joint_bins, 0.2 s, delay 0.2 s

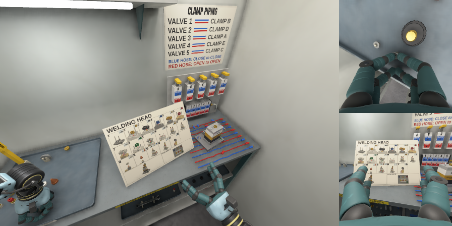R joints -37 37 -23 132 9 11 93, 356 -64 1011, 76 64 7, 64 -77 0, 112, tips 19 -66 131, 19 66 131, -19 66 131, -19 -66 131. L joints 69 112 -110 116 -113 69 -27, 175 549 875, -26 22 -94, 72 -60 -34, 2, tips 19 10 129, 19 -8 129, -19 -6 130, -19 5 131. Torso joints 769. Base. Camera 136 15 1481, 77 12 -62, 16 -99 0

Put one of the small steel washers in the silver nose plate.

128 128 128 128 128 128 128 255 128 128 128 128 128 128 128 128 128 128 128 128 128 128 128 128 128 128 128 0 128 128 128 128 129 128 128 128 128 128 128 128 128 128 128 128
